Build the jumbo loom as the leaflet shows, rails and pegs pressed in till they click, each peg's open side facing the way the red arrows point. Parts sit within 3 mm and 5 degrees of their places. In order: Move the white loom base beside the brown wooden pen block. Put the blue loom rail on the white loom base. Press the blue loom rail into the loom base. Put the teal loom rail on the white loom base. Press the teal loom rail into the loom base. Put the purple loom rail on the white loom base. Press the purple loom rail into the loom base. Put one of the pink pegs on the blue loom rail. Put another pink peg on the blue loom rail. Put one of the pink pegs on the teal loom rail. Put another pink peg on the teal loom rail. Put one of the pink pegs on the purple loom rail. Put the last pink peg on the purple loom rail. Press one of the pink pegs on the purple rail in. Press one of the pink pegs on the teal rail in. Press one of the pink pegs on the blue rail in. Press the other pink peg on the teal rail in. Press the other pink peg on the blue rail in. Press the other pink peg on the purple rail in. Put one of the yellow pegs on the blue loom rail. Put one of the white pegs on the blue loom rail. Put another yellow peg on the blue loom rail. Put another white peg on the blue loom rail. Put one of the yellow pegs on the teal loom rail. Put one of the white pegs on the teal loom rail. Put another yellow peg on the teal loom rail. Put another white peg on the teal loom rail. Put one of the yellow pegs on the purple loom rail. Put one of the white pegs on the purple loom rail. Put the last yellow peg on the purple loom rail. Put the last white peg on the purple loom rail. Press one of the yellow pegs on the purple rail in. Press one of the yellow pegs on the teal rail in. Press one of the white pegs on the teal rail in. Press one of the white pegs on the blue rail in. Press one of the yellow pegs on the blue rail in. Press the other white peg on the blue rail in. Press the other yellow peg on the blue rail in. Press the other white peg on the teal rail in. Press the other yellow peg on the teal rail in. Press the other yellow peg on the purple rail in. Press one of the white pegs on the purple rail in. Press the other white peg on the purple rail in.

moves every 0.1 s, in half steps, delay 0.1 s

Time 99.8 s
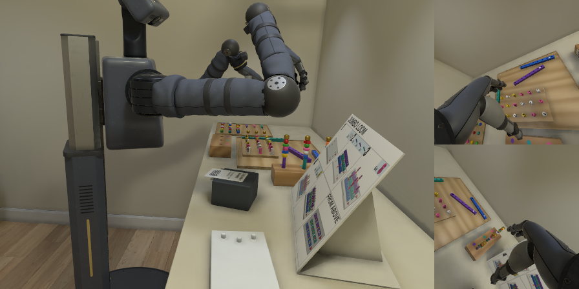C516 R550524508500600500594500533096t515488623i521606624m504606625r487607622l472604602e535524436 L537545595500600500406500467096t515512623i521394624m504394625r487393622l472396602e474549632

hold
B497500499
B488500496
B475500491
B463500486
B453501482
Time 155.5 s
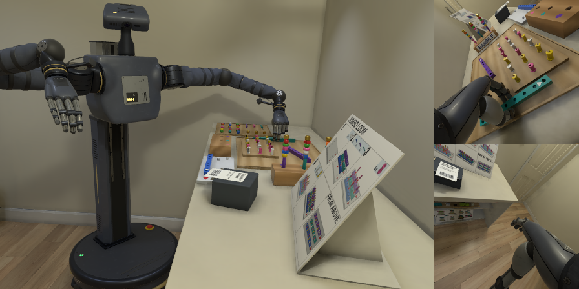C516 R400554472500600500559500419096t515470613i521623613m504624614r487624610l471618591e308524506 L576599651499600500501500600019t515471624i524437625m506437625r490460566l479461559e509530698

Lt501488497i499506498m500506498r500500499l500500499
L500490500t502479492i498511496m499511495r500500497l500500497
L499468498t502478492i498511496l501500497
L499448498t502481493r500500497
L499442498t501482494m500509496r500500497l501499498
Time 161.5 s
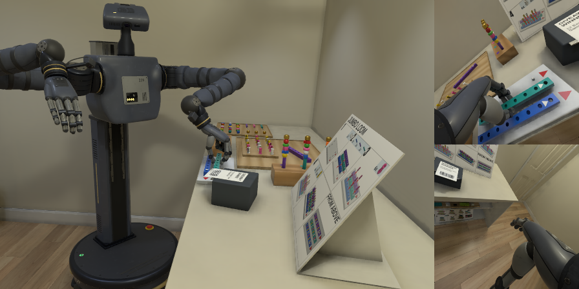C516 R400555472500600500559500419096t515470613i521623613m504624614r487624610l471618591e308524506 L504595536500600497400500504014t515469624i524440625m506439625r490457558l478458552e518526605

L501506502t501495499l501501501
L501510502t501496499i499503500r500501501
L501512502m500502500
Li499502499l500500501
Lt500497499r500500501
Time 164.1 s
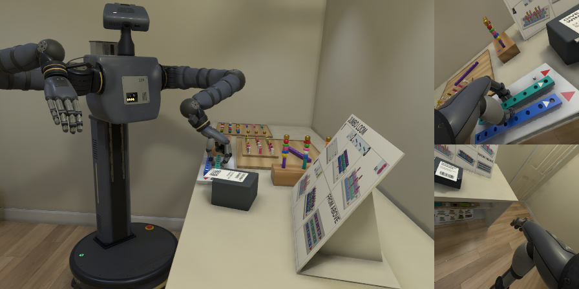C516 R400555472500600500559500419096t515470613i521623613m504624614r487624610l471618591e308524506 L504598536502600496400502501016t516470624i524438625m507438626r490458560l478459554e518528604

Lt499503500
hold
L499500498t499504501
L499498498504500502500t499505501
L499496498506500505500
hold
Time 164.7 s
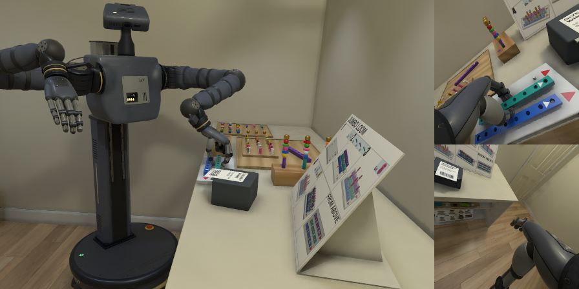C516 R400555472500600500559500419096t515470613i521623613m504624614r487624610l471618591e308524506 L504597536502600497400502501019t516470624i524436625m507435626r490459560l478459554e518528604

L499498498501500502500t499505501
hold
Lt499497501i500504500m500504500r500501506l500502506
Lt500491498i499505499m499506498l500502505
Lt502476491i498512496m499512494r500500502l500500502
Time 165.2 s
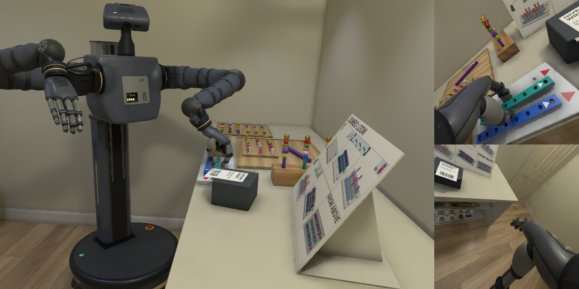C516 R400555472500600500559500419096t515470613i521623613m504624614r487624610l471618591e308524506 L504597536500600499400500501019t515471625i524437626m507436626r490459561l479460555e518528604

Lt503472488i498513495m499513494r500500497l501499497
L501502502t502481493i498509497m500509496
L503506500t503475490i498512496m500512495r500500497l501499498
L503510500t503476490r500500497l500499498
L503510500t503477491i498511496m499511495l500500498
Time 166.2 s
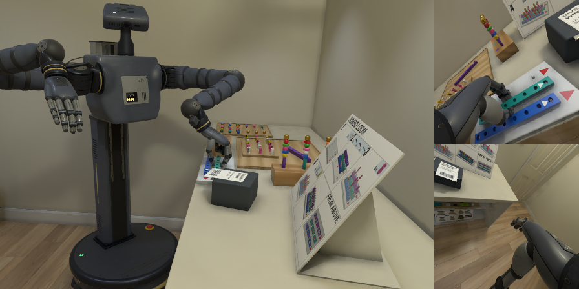C516 R400555472500600500559500419096t515470613i521623613m504624614r487624610l471618591e308524506 L504598536500600499400500501012t515468624i524440624m506440624r490458557l478458552e518529603

hold
Lt502477491i498510497m499509496r500499499
L503504500t501488496i499505498m500505498r500499500
L503496500t501500500i501500500m501500500r500501500
L503480500t500501500i500498500m500499500r500501500e499484498
Re500500500 L501460502t500502500i500497500m500497500e501470504
L509450508t500499499i500499500m500499500
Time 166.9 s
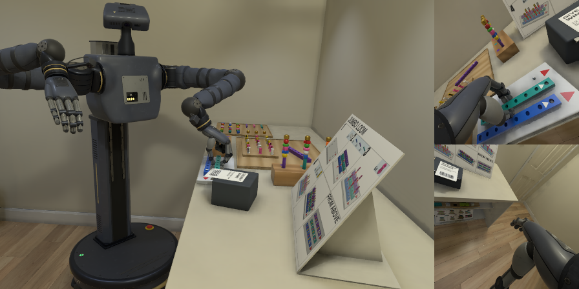C516 R400554471500600500559500419096t515470613i521623613m504624614r487624610l471618591e308524506 L504596536500600499400500501016t515470624i524439625m506439624r490458556l478458551e518527603

R498500501 L523458520500498500500t500505500i500494500m500494500r500501502l500501502
R500498500 L546472533500494500500t500507501i500492501m500492501r500501506l500501503
L568490546501492502500t500507501i500492501r500501505l501503504
L584498554501492502500m500496501l501501505e528494569
L589498558500492500500r500500502e527494578
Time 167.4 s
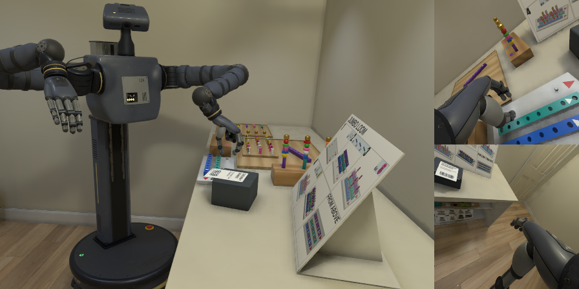C516 R400554471500600500559500419096t515470613i521623613m504624614r487624610l471618591e308524506 L513588543500600499400500497030t515476624i524431625m506430625r490460561l478460554e522522613

L591498556499492498500r500500502l500500503e521498574
L593504555500492500500r500500502e517500572
L597504557502492499500r500500502l500500502e513500570
L599500560502492499500r500500502e510500573
L599498563500492500500r500500502e507502568
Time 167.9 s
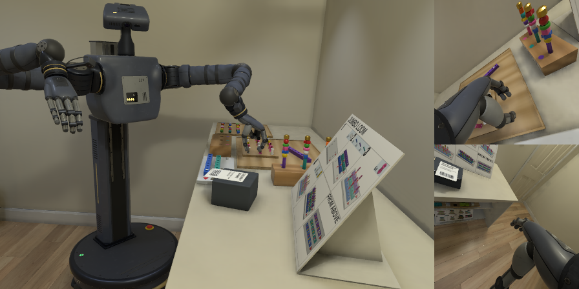C516 R400554471500600500559500419096t515470613i521623613m504624614r487624610l471618591e308524506 L540588560500600500401500489033t515478624i524429626m506429625r490460564l478461559e527522633

L600494562500492500500e504504568
L599494563499492498500e501504557
L597498564499492498500e499502551
L597500564500492500500e498506544
L599500563500492500500e499506531
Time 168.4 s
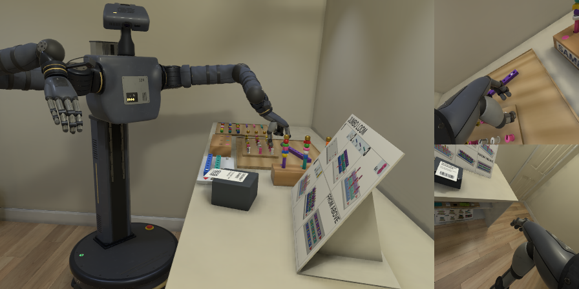C516 R400554472500600500559500419096t515470613i521623613m504624614r487624610l471618591e308524506 L567587577500600500402499482033t515478624i524429626m506429625r490460566l478460560e528522650

L592502558499492498500e498506524
L582504551500492497500e498506517
L562512538502494499500
R500500500 L539526525500494500500
L518528514
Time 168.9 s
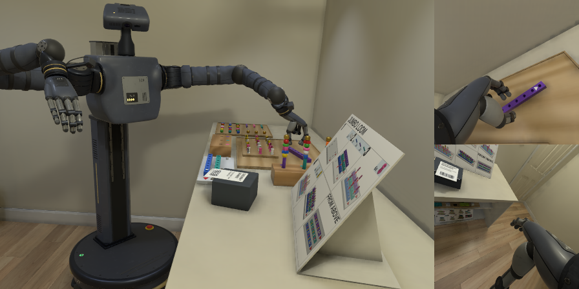C516 R400554472500600500559500419096t515470613i521623613m504624614r487624610l471618591e308524506 L588590591499600500403499475033t515478624i524429626m506429625r490460566l478460560e527524656

L506516505
R500500500
hold
hold
L501514502
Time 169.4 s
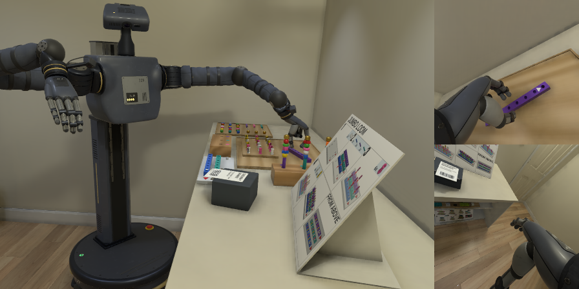C516 R400554472500600500559500419096t515470613i521623613m504624614r487624610l471618591e308525506 L589593592500600500403499474033t515478624i524429626m506429625r490460566l478460560e528526656

L501528502
L500534503
L500532503
L501518502
L500506500
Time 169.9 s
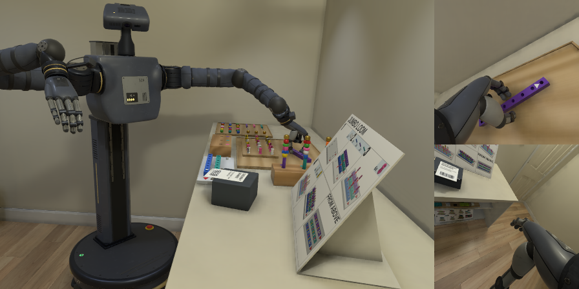C516 R400554472500600500559500419096t515470613i521623613m504624614r487624610l471618591e308525506 L589600593499600500403499474033t515478624i524429626m506429625r490460566l478460560e528528655

hold
Lt500495500i500505500m500504500
Li500506500m500505500
Lt500495500i500506500m500505500
Lt500495500i500505500m500505500
Lt500496500m500505500
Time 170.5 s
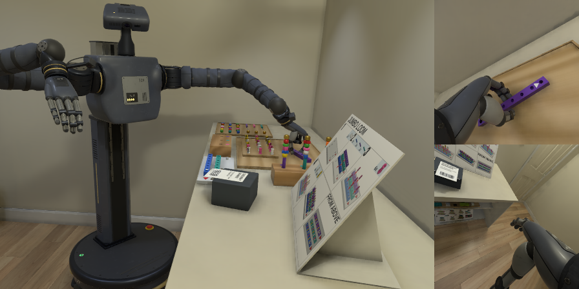C516 R400554472500600500559500419096t515470613i521623613m504624614r487624610l471618591e308525506 L589600592500600500403500474022t515472624i524435626m506434625r490460566l478460560e528529655

Lt500496499i499503499m500502499
Lt501484495i498509497m500508497r500500498l501500498
Lt502482494i498510497m500508496r500500497
L500496500t502480493i499512497m499510496r500500497l501500497
L498478501t502480493r500500497
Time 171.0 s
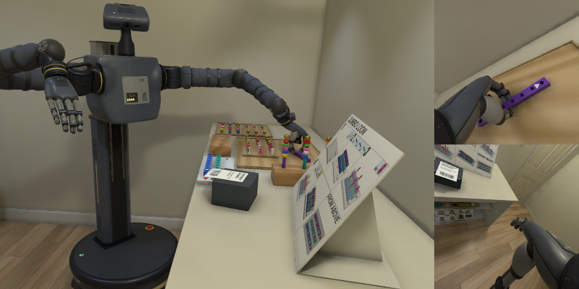C516 R400554472500600500559500419096t515470613i521623613m504624614r487624610l471618591e308525506 L589600592500600500403500474013t515467624i523439625m507439624r490460563l479460558e528529655

L500458503t502482494i499510497m499509497r500500497l500500498
L498446504t502485495i498508497m500506498r500500497l500500498e497476512
L497448502t501489497i499506498m500504498r500500497l500500498e497476510
L498466501t501492498i499504499m500503499r500499497l500499498e498482504
Lt501495499i500503499m500502499l500499498e500496500
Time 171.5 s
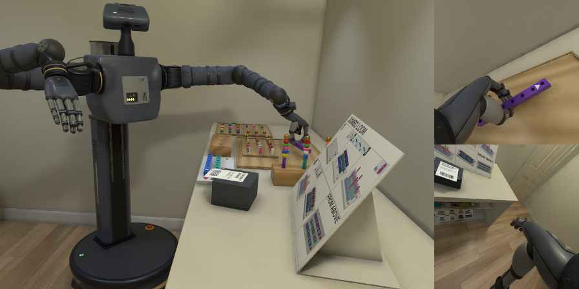C516 R400554472500600500559500419096t515470613i521623613m504624614r487624610l471618591e308524506 L589589593500600499403500474013t515468624i524440625m506439625r490460559l479460554e527525657

Lt501496499i500502499m500501499
Lt501497499r500499500
L497498500t500498500i500501500m500501500r500499502l500500501
L487488493500502500500t500496499i499502499l500500502
L475478484499504498500t501491498i499505499m500504499r499500501l500500501
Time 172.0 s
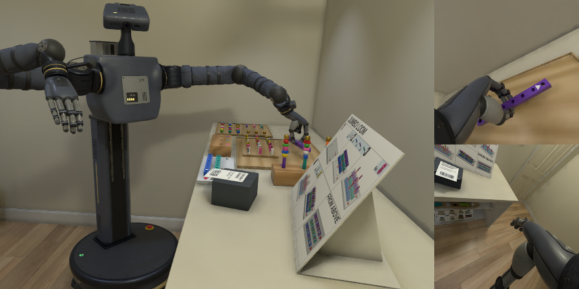C516 R400554472500600500559500419096t515470613i521623613m504624614r487624610l471618591e308524506 L589588593500600500403499474015t515469624i524439626m506438625r490458559l478459553e527524657

L457480470499504498500t501492498i499504499m500503499r499499498l500500499
L437490457500506500500t501493498m500504499l500499498
L422496447500508500500t501495499m500503499e501488479
L415502442500508500500t501496499i500503499m500502499r500500501l501500500
L413502436500508500500t500497499r500501502l501501502
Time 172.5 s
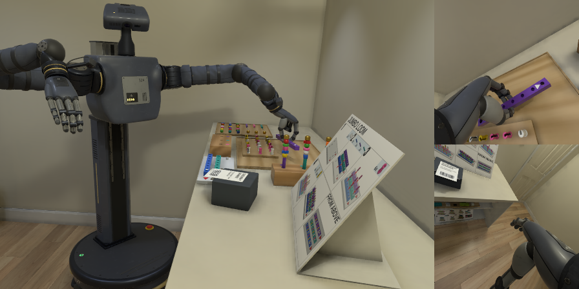C516 R400555472500600500559500419096t515470613i521623613m504624614r487624610l471618591e308525506 L573585582501600499402500480014t515469624i524439626m507439625r490457557l478458552e527522656

L413504433500508500500t500498500i500502500m500501500r500501503
L413502436500508500500r500501503l500501502e502494446
L411498437500508500500l500501502e499488443
L413498438500508500500t501498499i500501499r500501502
L415500442500510500500l501500502
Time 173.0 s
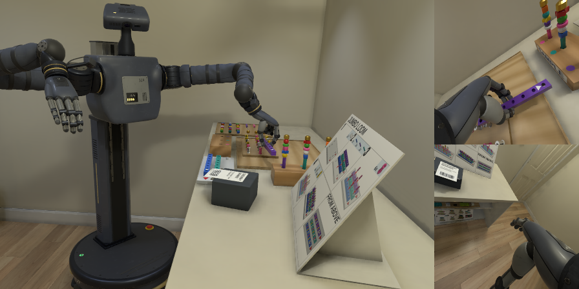C516 R400554472500600500559500419096t515470613i521623613m504624614r487624610l471618591e308524506 L550585564501600499401501487015t515470625i524440626m507438626r490459561l478460556e528520643

L414500440500510500500m500501499r500500502
L410500438498508501500t500498500e487494427
L408498439498508501500t500495499i499502500
L411498442500508500500t501491498i499504499m499503499r500500498l500500499
L419502446500508500500r500500497l500500498
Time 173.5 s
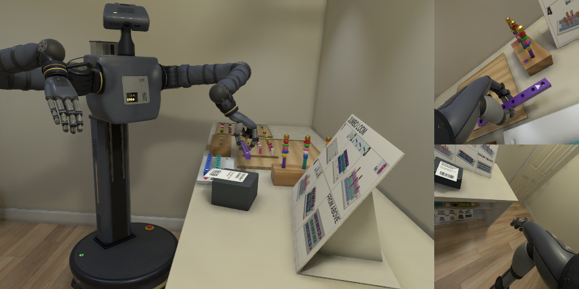C516 R400554471500600500559500419096t515470613i521623613m504624614r487624610l471618591e308524506 L526585548502600498400501495015t515469624i524439626m507438625r490459563l479460557e526520625

L431506452500506500500t500495499l500500498e477502437
L452520464498506501500t500496499i500503499m500502499r500499498l500499498
L471534475498506501500t500497500i500502500m500501500l500500499
L486540488500504500500r500500501l501500500
L498536497499502498500t500497500l501501501
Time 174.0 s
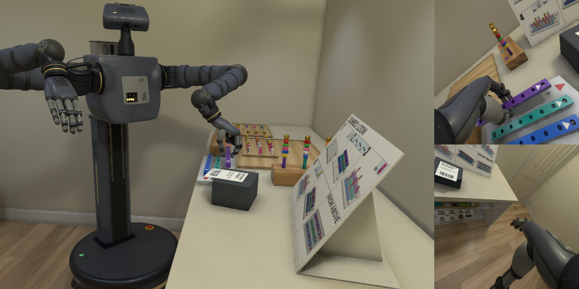C516 R400555471500600500559500419096t515470613i521623613m504624614r487624610l471618591e308524506 L512590537501600498400501501015t515469625i524439626m506439625r490458560l478460555e521523610

L500524500t500498499r500501502l501500502
L501508502i499501499r500500502l500500502
Lr500500502
L500498500
Li500501500l500500501
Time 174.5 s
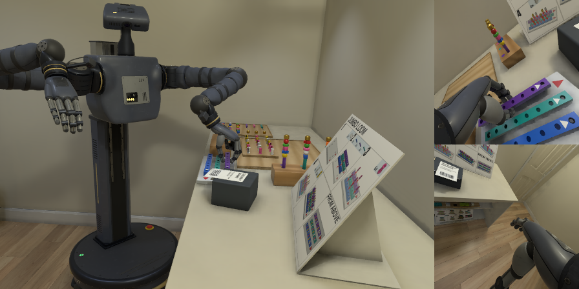C516 R400554472500600500559500419096t515470613i521623613m504624614r487624610l471618591e308524506 L513594537502600497400502501016t515470625i523439625m506439625r490459563l479460557e521526609

L500502500501500502500r500500501
L498504501502500503500i500502500
L497506502
L498506501
L500506503
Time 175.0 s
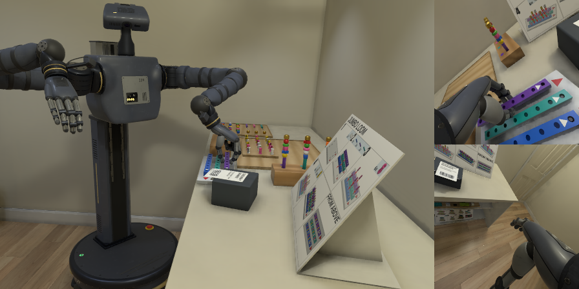C516 R400554472500600500559500419096t515470613i521623613m504624614r487624610l471618591e308524506 L512595537501600498400501501016t515470624i524439626m506439625r490459564l478460558e520526609

L500504500
Lt500498500
hold
hold
Lm500500499
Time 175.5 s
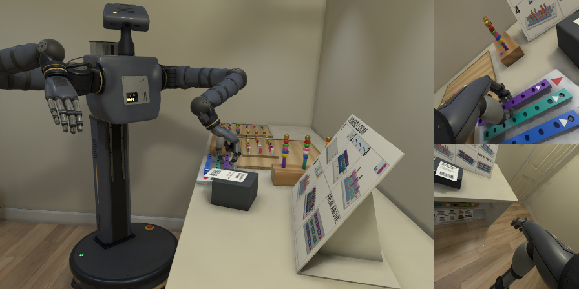C516 R400554472500600500559500419096t515470613i521623613m504624614r487624610l471618591e308524506 L512596537501600498400501501016t515470625i524440626m506439625r490459564l478460558e520527609

Lt500498500i500501500
Lt500499500i500501500m500501500
Lt500501500i500499500m500500501
Lt500502500i500498500m500498501
Lt500504500i500496500m500496500
hold
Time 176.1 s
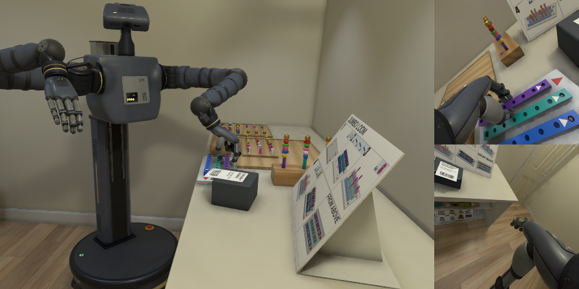C516 R400554472500600500559500419096t515470613i521623613m504624614r487624610l471618591e308524506 L512596537501600498400501501018t515471625i524438626m506437626r490459564l478460558e520527609

Lt500504500
R498500501 Lt500505500
Lt500505500
L497504500501500502500t500506501
L497508500t500497500i500505499m500505500r500501502l501501502
L497510500t500496500
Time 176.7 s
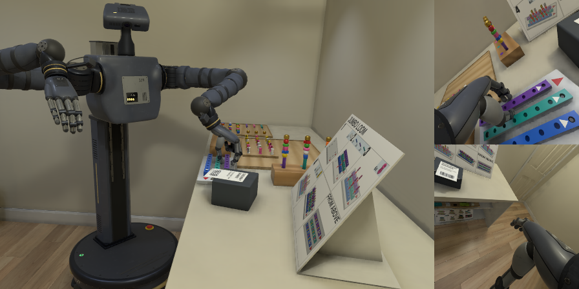C516 R400554472500600500559500419096t515470613i521623613m504624614r487624610l471618591e308524506 L512596537500600499400500501022t515472624i524435626m506435625r490459564l478460558e520527609

L498508501503500500500t500496500
L500502500t501491498i499505499m500504498r500500499l500500499
Lt502478492i498512496m500510495r500500497l500500498
L501502502t504470487i497516494m499514493l501500497
Lt503475489i498514494m499512494r500500497
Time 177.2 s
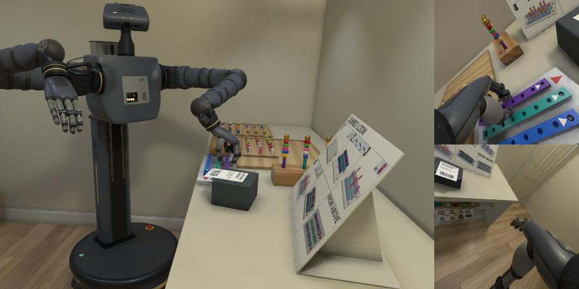C516 R400555472500600500559500419096t515470613i521623613m504624614r487624610l471618591e308524506 L512597537500600500400500501013t515467624i524440625m506439625r490460564l479461558e520527608

L501506502t503476491i498514495r500500497l501499497
L503510500t503478492i498513496m500511496r500500497
L501512502t502479492i498512496m500510496r500500497l500500498
R502500499 L501514502t502481494i498510497m500509497r500500497l500500498e500502500
Lt502484495i498509497m500507497l500500498e500500500
